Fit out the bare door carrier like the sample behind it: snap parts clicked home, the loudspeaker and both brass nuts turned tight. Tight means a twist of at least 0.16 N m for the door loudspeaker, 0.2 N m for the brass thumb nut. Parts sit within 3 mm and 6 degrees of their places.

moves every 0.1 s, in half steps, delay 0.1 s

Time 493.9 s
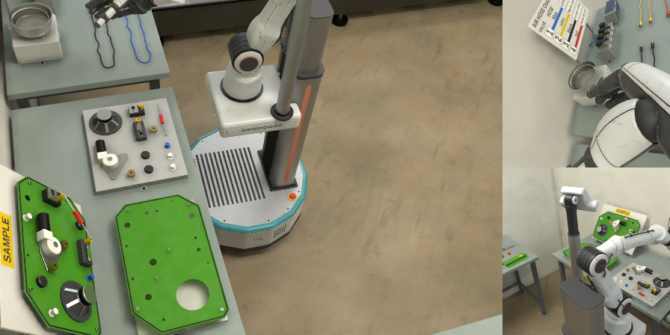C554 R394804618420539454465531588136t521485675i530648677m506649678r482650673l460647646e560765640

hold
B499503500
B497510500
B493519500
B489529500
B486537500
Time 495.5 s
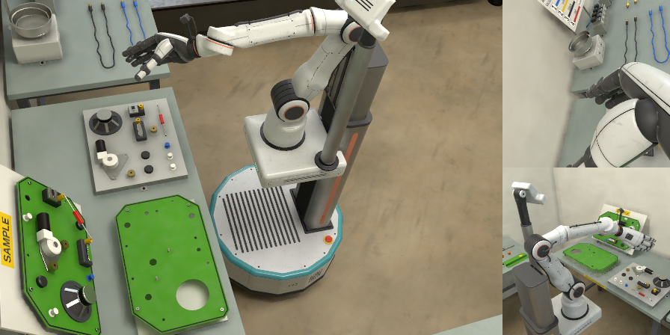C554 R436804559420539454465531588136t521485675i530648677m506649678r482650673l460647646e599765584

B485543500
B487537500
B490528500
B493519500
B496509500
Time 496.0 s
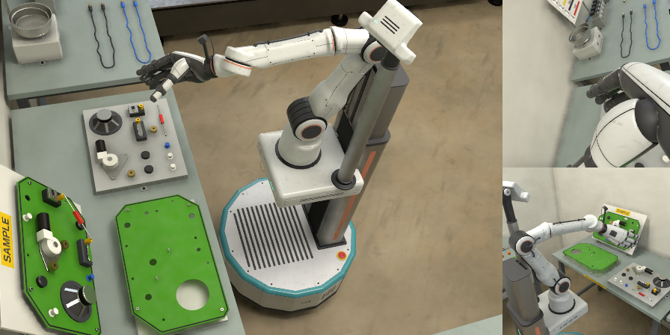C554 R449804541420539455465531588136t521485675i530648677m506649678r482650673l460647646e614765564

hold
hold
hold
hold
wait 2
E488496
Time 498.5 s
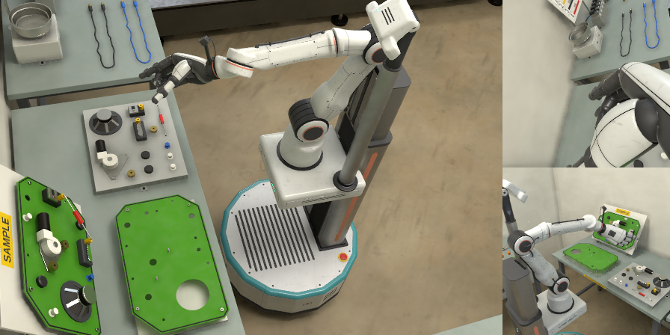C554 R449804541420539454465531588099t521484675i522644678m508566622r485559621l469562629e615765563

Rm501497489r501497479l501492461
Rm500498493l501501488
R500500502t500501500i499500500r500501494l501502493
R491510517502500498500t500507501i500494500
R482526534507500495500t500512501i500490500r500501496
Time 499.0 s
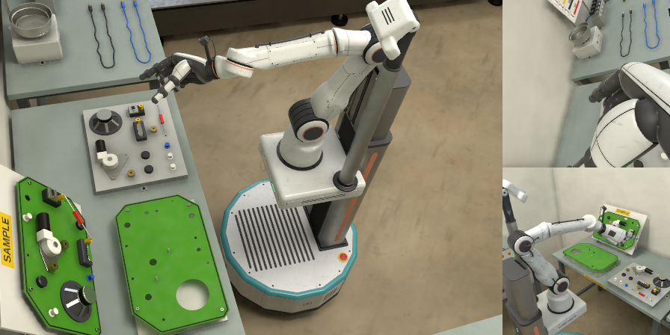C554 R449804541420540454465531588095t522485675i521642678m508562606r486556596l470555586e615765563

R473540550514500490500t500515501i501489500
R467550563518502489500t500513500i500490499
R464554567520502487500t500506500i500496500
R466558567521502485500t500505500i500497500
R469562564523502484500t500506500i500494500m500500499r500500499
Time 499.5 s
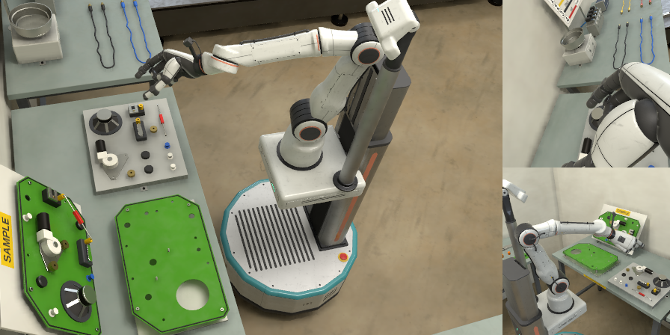C554 R440820558426556462467520592069t522504677i521627678m508562606r486557594l470556584e602759555

R472566556523502486500t500501500i500499500m500501500
R473570550523504486500t500501500i500501500
R476574547523504486500
R482576535520502487500
R486576524518502491500m500499500
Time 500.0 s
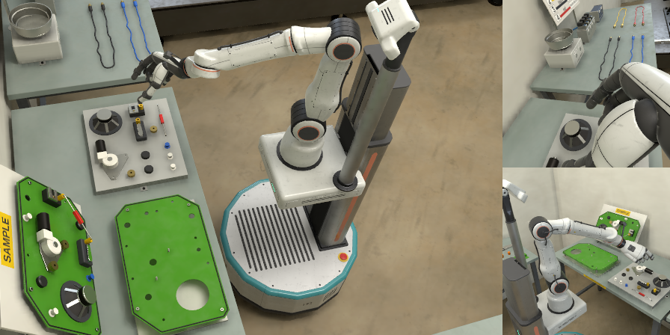C554 R434839572435571474469506595065t522507677i522626678m508562606r486557594l470556584e587757554

R492564513513502494500
R497546504509502495500
R500524500
hold
hold
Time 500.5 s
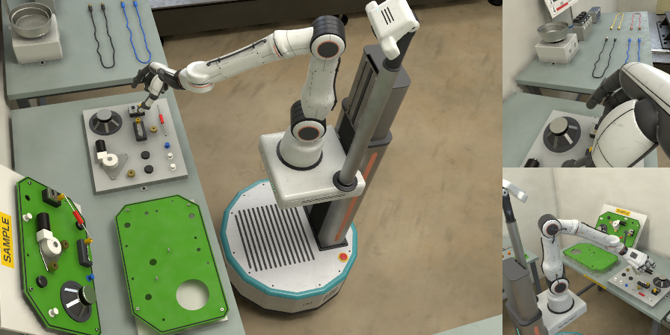C554 R432852574438576481470500595065t522507677i522626678m508561606r486557594l470556584e576756555

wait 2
R502502500
R502510500e498510500
R500524500e500526500
R500536500e500540500
R500546500e496544499
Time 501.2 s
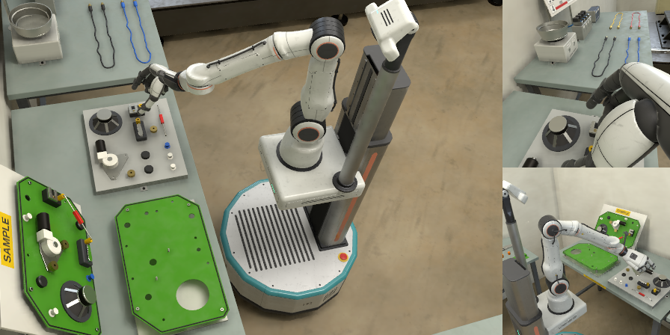C554 R432856574438577481470500595065t522507677i522626678m508561606r486557594l470556584e575761555

R502552500e494542501
R502548500e496540499
R502538502e498540500
R502536502e500540500
R500538500e500540500
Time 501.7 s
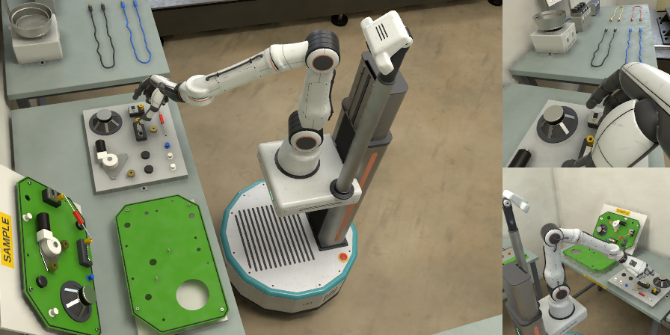C554 R432869575438576481470500595065t522507677i522626678m508561606r486557594l470556584e575772555

R500538500e500542500
R502538500e500542500
R502540500e500540500
R502538500e500540500
R500534500e502540500
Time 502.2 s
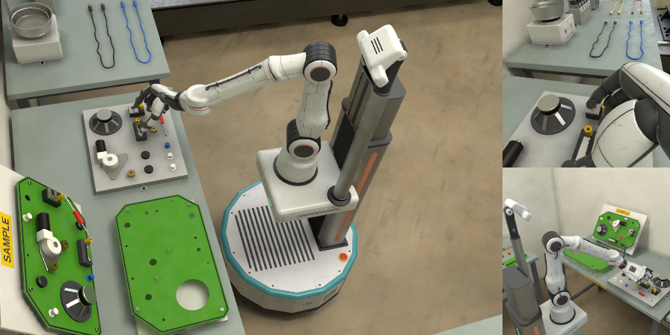C554 R432879574438576481470500595065t522507677i522626678m508561606r486557594l470556584e575781555

R500526500e506540499
R502516500e506528499
R502504500
hold
hold
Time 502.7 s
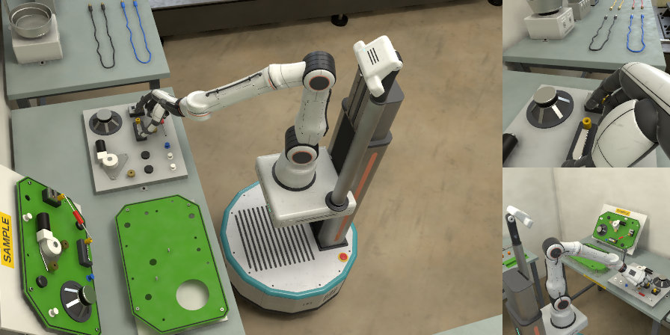C554 R432885574438576481470500595065t522507677i522626678m508561606r486557594l470556584e576789555

hold
R500502500
R500516500
R498530498502500498500
R498536498
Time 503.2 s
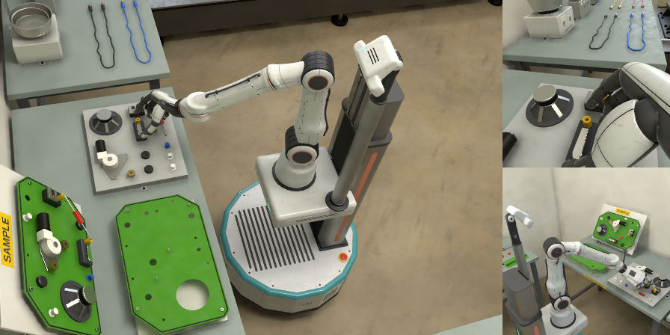C554 R432888574439577481470499595065t522507677i522626678m508561606r486557594l470556584e573789555

R500534500
R502528500
R502518500t500503500i500497500
R502510500t500505500i500495500
Rt500505500i500495500
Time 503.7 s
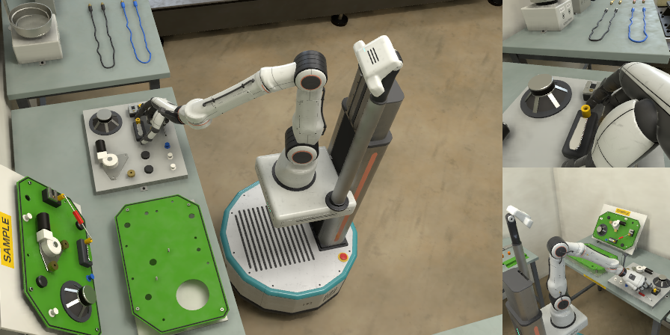C554 R432895574439577482470499595062t522509677i522624678m508561606r486557594l470556584e569789555

Rt500505500i500495500
Rt500504500i500495500
R500500500t500504500i500495500
Rt500504500i499500500
Rt500505500i500495500m500500499
Rt500516499i501484499m500500496r500501497l500500497
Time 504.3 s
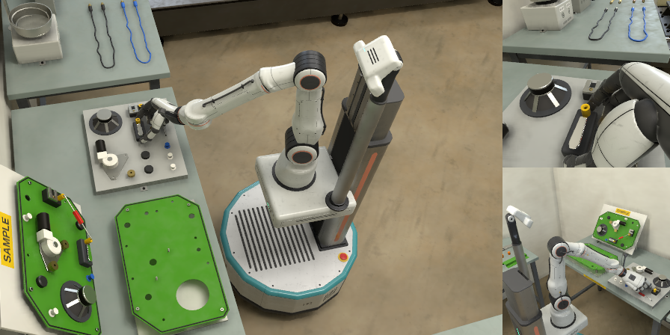C554 R432895574439577482470499595053t522515677i521618678m508561606r486557594l470556584e569789555

Rt501525497i503473497m501499495r500500496l501500496
Rt501527496i503472496m501500495r500500496l501501496
Rt501529496i502470496m500500495r500500496l501501496
Rm500500495r500500496
Rm500500496r500501496l500501497
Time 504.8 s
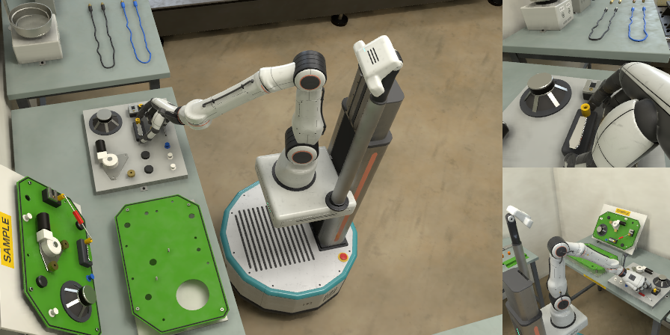C554 R432895574439577482470499595050t522517676i521616678m509561597r486557587l470557578e569789555

Ri503471496m500500496r500501496l500501497
R502498500m500500496r500501496l500501497
R502484500m500501496r500501496l500501497
R502466498
R504446490m500502498r499502498l500501498
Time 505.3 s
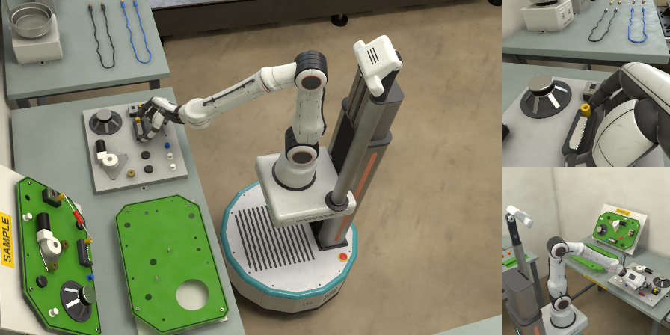C554 R432893574439577482470499595050t521517676i521616678m509562591r486558582l469558574e570789555

R508436477
R519442446
R530458418m500501499r500502499
R535476402
R537490401
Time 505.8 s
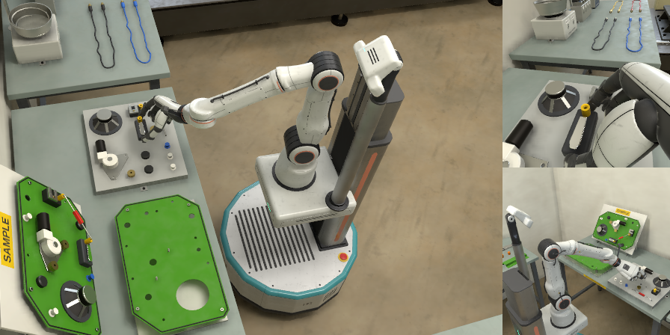C554 R438879558438577483471498596052t521517676i521616678m509564589r486561580l469559572e583789556

R541496401
R541498401
R543500400
R543502402
R545502402
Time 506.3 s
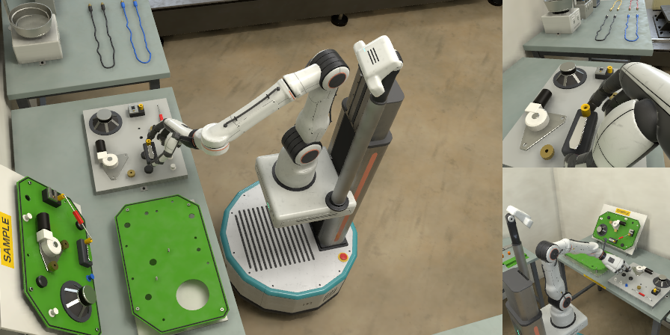C554 R448878534438577483471498596052t521517676i521616678m509564589r486561580l469559572e584789558

R545502404
R547502404
R549500403
R550500405
R552500405
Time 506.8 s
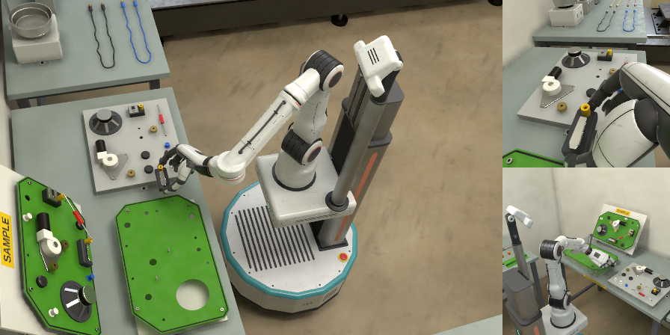C554 R462878507438577483471498596052t521517676i521616678m509564589r486561580l469559572e579789556

R554500408
R554500408
R554500408
R556500408
R558502408
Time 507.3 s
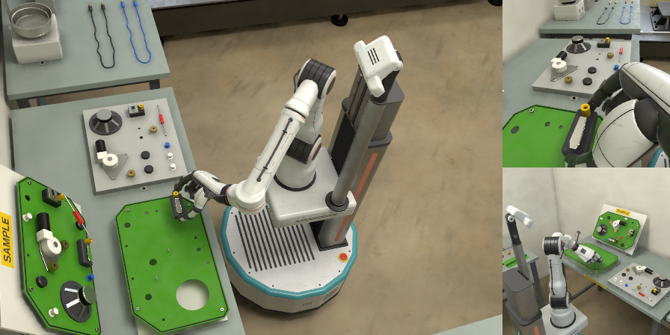C554 R478879479438577483471498596052t521517676i521616678m509564589r486561580l469559572e573790544

R558504410
R557506414
R551508423
R533520451
R514530480
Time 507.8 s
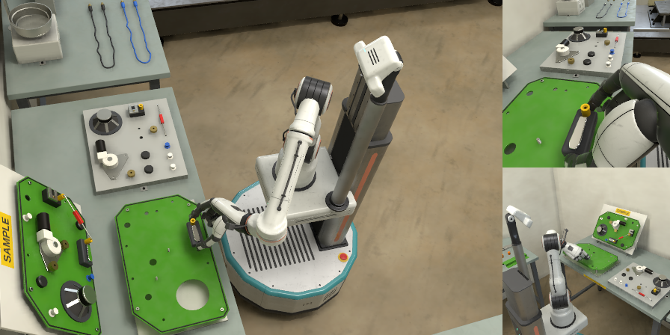C554 R492880459439577483471498596052t521517676i521616678m509564589r486561580l469559572e571792532

R503522496
hold
hold
Rt503529496
R500498502498500500500
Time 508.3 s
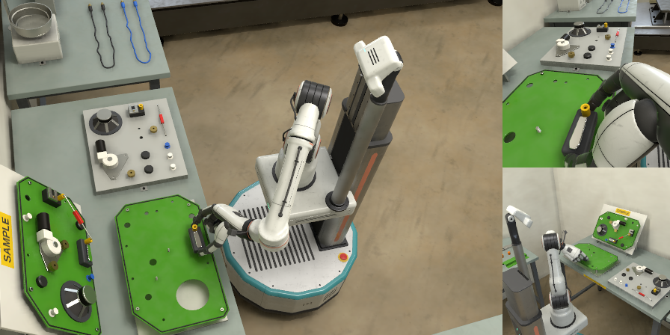C554 R493884458439577482470499595052t521517676i521616678m509564589r486561580l469559572e571793529

hold
R500500502500500502500
R501504504499500504500
R501506504497500504500
R501506504
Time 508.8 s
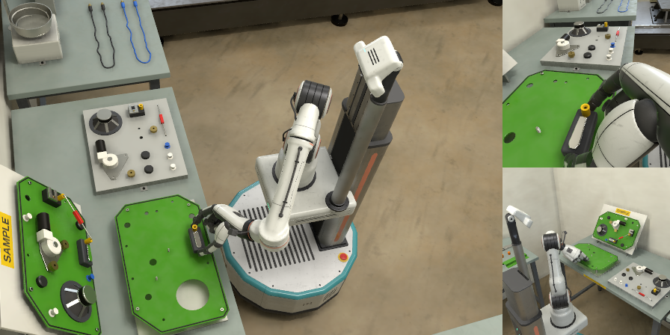C554 R492885458438576481470499596052t522517677i521616678m509564589r486561580l469559572e571793529

R502508502
R502510502
R500510502
R500510502
R500508502
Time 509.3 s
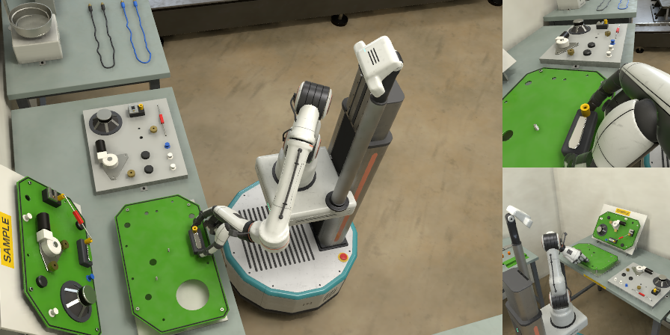C554 R493888458437575481470500596052t522517677i521616678m509564589r486561580l469559572e571793528

R500508502
R500508502
R500512502
R500512502
hold
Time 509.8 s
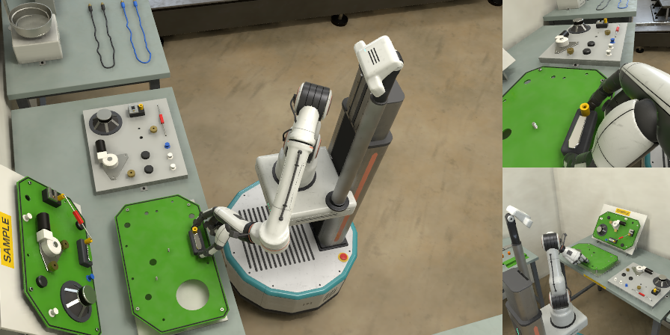C554 R493889458437575481470500596052t523517677i522616678m509564589r486561580l469559572e570794527

hold
R498504502t500515499i501485499
R498500502t499500500i500499500
R498500502t500499500i500501500
R498500502t500499500i500501500
Rt500498500i500501500
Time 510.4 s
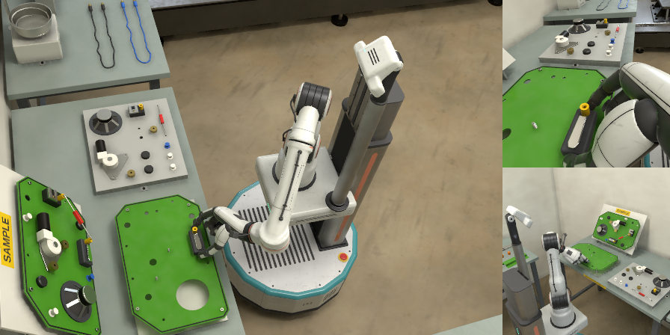C554 R493889458437575481470499596054t523515677i522618678m509564589r486561580l469559572e570794528

R498492502t500498500i500502500
R499466504t500492500i500508500m500498506r500497504l501498504
R496442512t498503500i499498500m500497517r500496514l501496513
R475442538t498511500i499489500
R452456567
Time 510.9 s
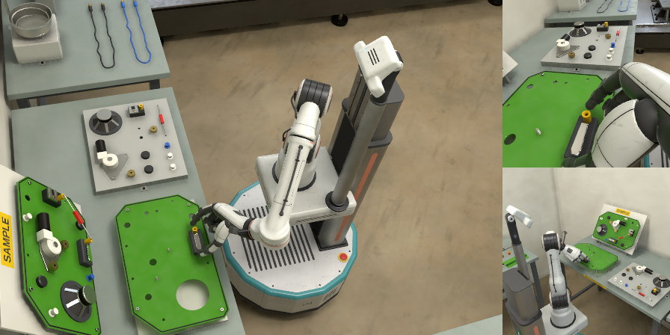C554 R492883459437575481470500595060t522510677i522623678m509562597r486558586l470556578e571792531

R441474587t500511500i500489500
R442490594t501506499i501493499m500501499l500500499
R442496594t501521496i502478496m500500496r500501497l501501497
R444498594t499500500i500499500m499500500r500500501l501500500
R443498598t500502500i500498500m500500501r500500501
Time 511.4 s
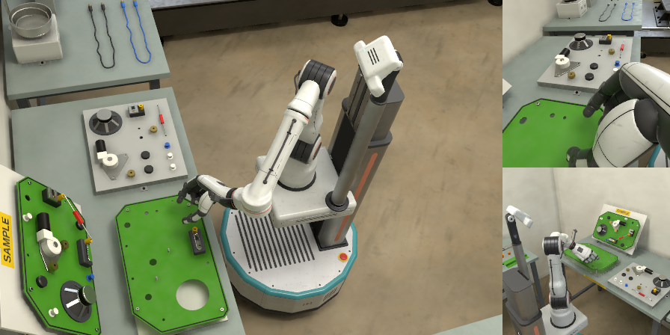C554 R477876481438576480470501595029t522531675i523600677m509562604r486557593l470555584e574789548

R445498598t500492502i499509502m500500502
R445500600502502500500t500497501i499504501
R449500599
R450500601
R450500601
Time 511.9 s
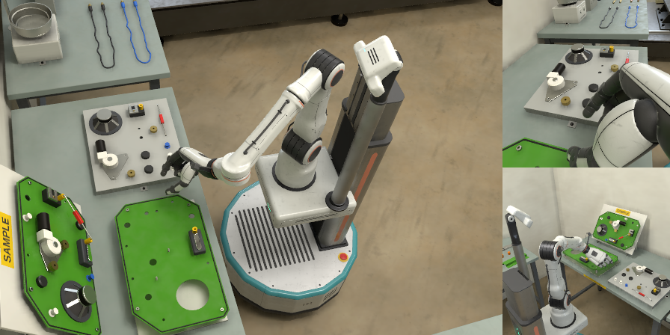C554 R462876507439576480469501595034t521528677i522604678m509561605r486557594l470555585e581789558

R452500602
R455498600
R454498602
R456500602
R458500603
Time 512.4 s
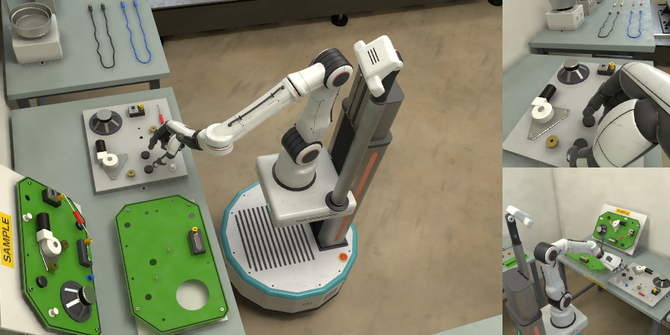C554 R447876537439576479469501595034t521528677i522605678m509561605r486557594l470555585e588790559

R460498605502504500500
R462498605
R462500605
R460500607
R462500607
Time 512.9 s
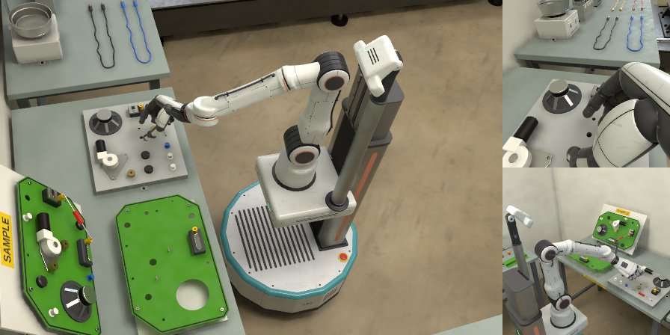C554 R436876566439577480469501595034t521528677i522605678m509561605r486557594l470555585e583789555

R464502607
R468506606
R473516601
R477526587502502500500
R486534557
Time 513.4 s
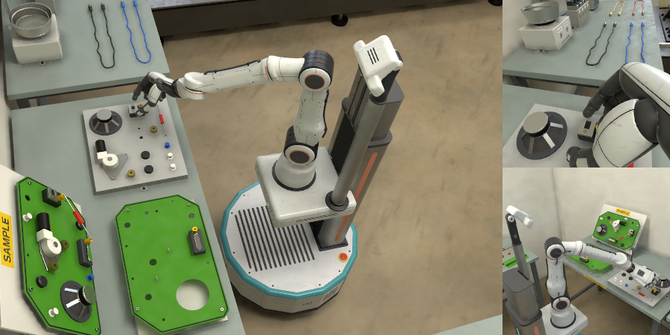C554 R427879594439577480469501595034t521528677i522605678m509561605r486557594l470555585e570789557

R496536526
R499522506
hold
hold
hold
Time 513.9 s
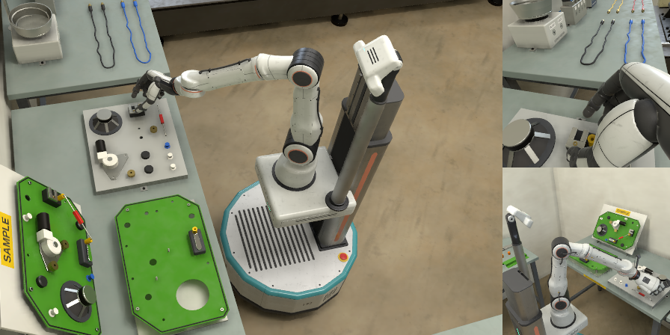C554 R425885599439577480470500595034t521528677i522605678m509561605r486557594l470555585e566790558

R502500500
hold
R502506500
R500518498
R500528498
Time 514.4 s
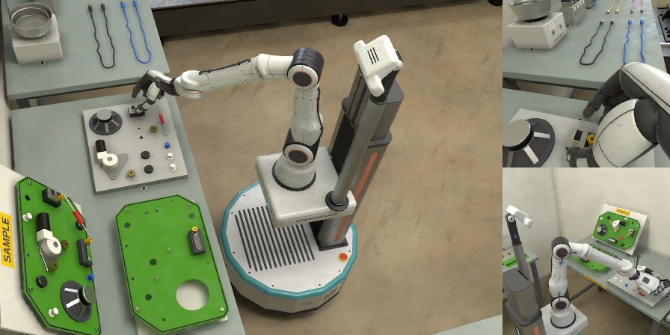C554 R425886599439577481470500595034t521528677i522605678m509561605r486557594l470555585e566790558

R500528500
R500524500
R500518498
R502510498t500507500i500494500
R502506500
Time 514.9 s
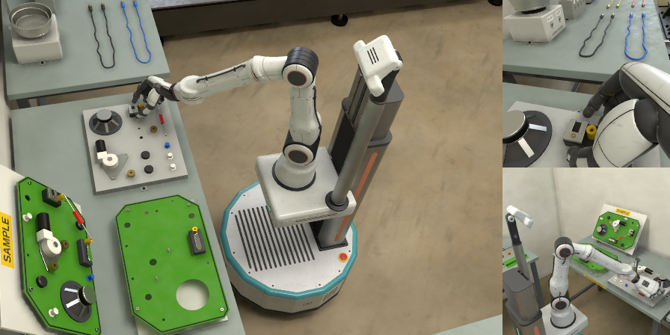C554 R425893598439577481470500595033t521528677i522604678m509561605r486557594l470555585e562791559

R502502500t500506500i500494500
Rt500505500i500494500
Rt500504500i500494500
Rt500504500i500494500
Rt500501499i500498499
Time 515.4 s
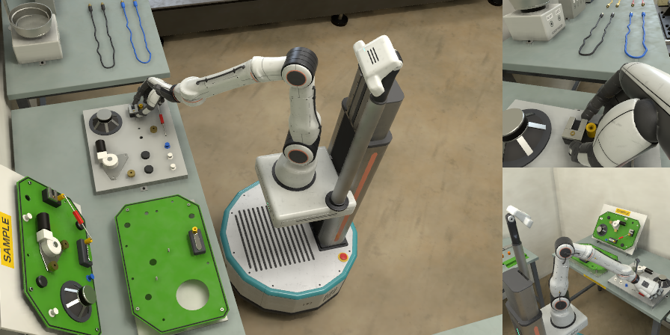C554 R425894598439577481470500595021t521537677i522596679m509561605r486557594l470555585e562791559

Rt501511497i501489497m500500498r500500498l500501498
Rt502521495i503479494m500500495r500500496l500500496
Rt502528492i503473491r500500496l501500496
Rm500500495r500500496l501501496
Ri504473491m500500496r500500496l501501496
Rm500500496r500501496
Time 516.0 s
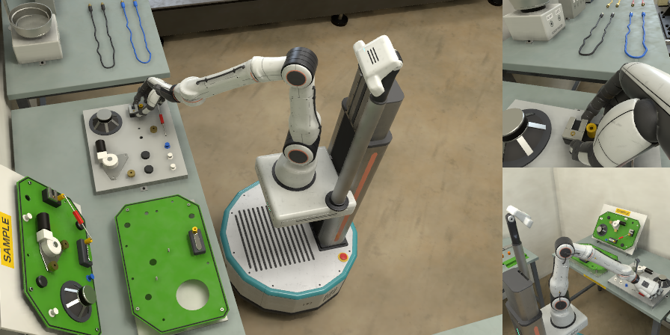C554 R425894598439577481470500595017t521538676i521593678m509562600r486557589l470556580e562791559

Rm500500496r500501496l500501497
Rm500500496r499501496l500501497
R502500500502500500500m500500496r499501496l500501497
R502496500m500501496r499501497l500501497
R500484500
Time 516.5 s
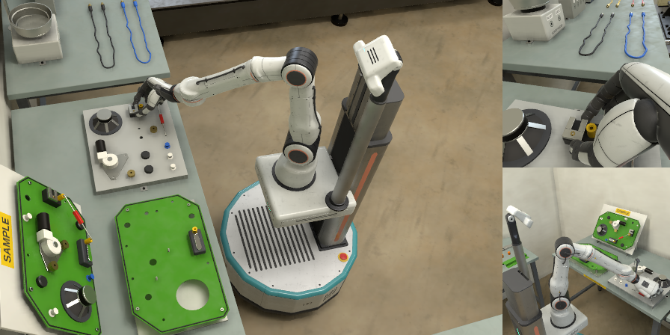C554 R425894598439577481470499595018t522539676i522593678m509562592r486558582l470558574e562791559

R500466500t502527492m500502498r500502498l500501498
R503448492
R508440479
R513444449500500500500
R520456420
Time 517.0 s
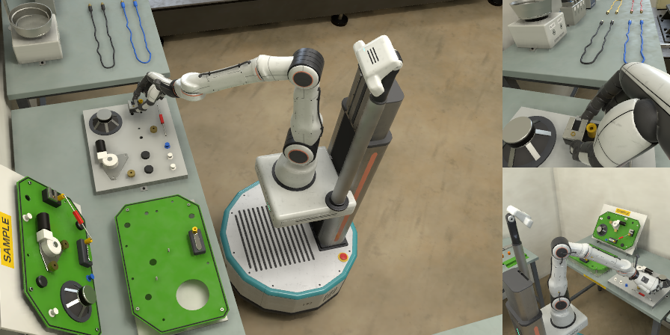C554 R426884597438577482470499596019t521539676i522593678m509564589r486560580l469559572e568790557

R525472403
R526486397
R526498397
R526502397
R523502398
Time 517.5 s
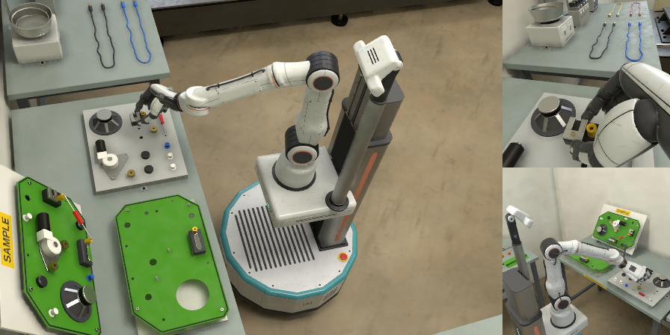C554 R433878569438577483472498596019t520539676i522593678m509564589r486560580l469559572e580789555

R524502396
R524504394
R524502394
R524502396
R523502398
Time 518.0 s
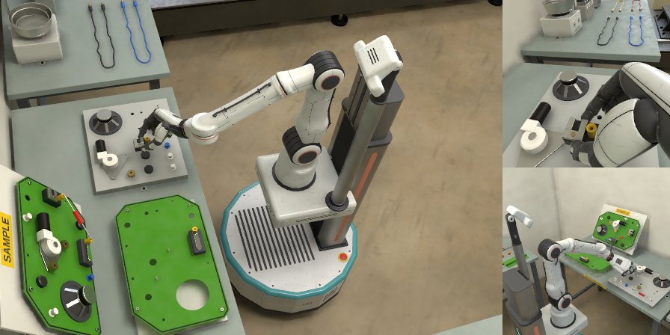C554 R439878543438577483472498596019t520539676i522593678m509564589r486560580l469559572e580789556

R523500398
R523496398
R526496397
R526498397
R524502394
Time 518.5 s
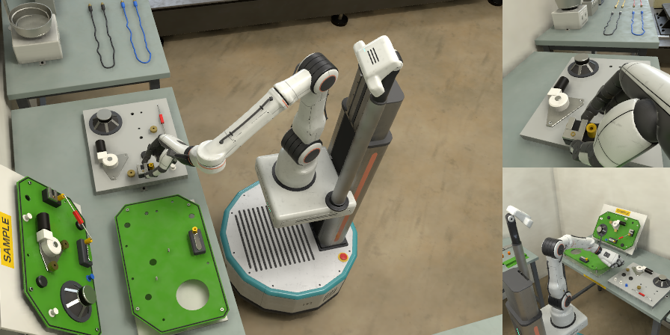C554 R446878516438577483472498596019t520539676i522593678m509564589r486560580l469559572e574789552

R524502396
R523502400t504527492i504474492r499501499
R519506414
R511518447
R504526478
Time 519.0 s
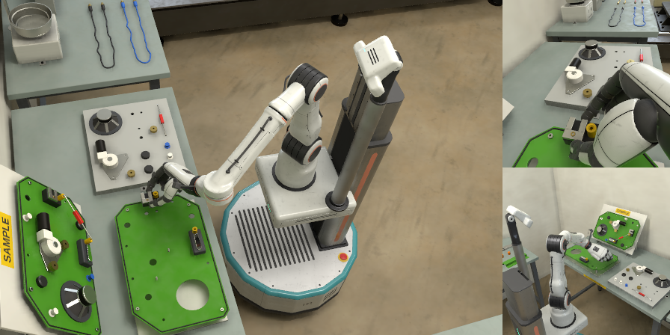C554 R453880487438577483471498596019t521539676i522593678m509564589r485561579l469559572e565791540

R501518494
hold
hold
hold
hold
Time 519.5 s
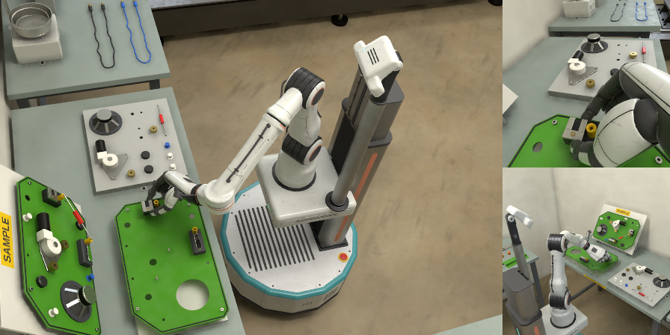C554 R453883485438577482471499596019t521539676i522593678m509564589r485561579l469559572e565792539

hold
R499498504
R501496504
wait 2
R500498502
hold
R500500502
R502502502500500502500
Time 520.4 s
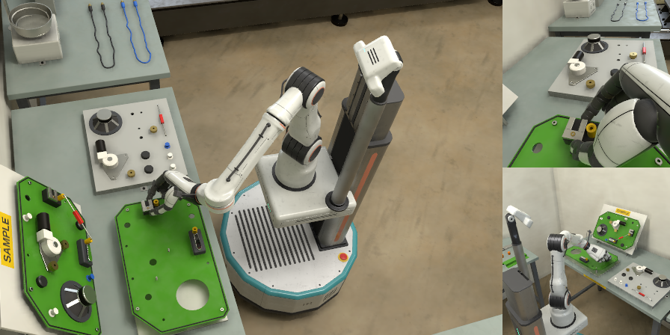C554 R453883486439577482470499596019t521539676i522593678m509564589r485561579l469559572e565791539

R502506502
R502508502
R502508502
R502508502
R502510502
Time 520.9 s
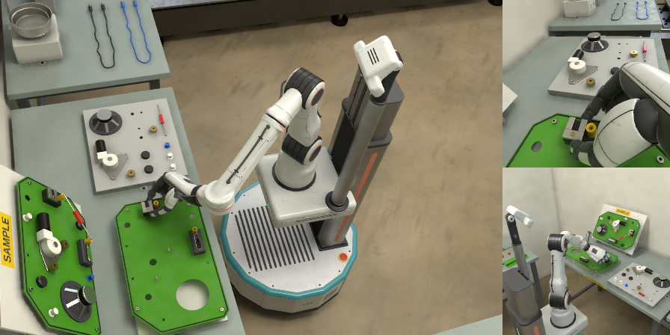C554 R453885485438576482470499595019t521538676i522593678m509564589r485561579l469559572e564792538

R501510504
R501508504
R501508504
R499510504
R499512504
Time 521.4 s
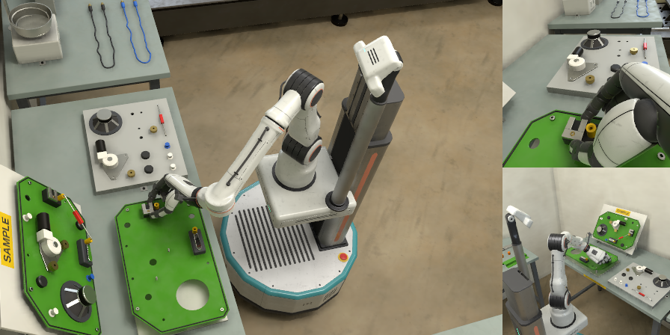C554 R453887485438576481470499595019t522538676i522593678m509564589r485561579l469559572e564792537

R499512504500500500500
hold
hold
R500506502t501521495i502480495
R499502504t501507499i501493499
